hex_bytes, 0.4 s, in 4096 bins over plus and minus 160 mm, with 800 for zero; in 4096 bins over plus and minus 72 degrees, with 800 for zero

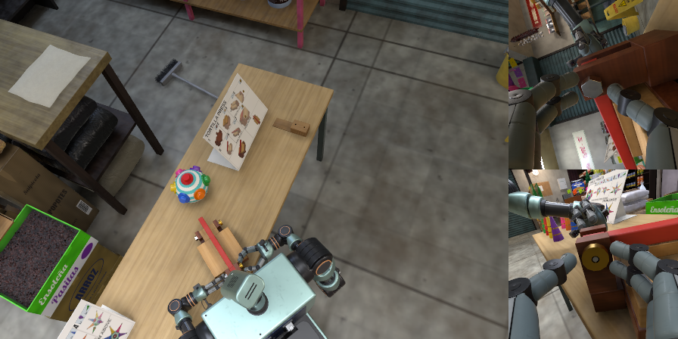R -238 1739 424, -83 0 -55, -55 15 82, 34, tips 0 -26 145, 12 25 146, -12 25 147. L -331 1741 366, 83 0 55, -22 91 34, 30, tips 0 24 145, 12 -23 146, -12 -23 146. Base. Camera 1845, -10 88 46, 99 11 0

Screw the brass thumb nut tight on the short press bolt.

9F27BB663800800800B9A80080080080080080080080080074063D65D800800800C49800800800800800800800800800800800800
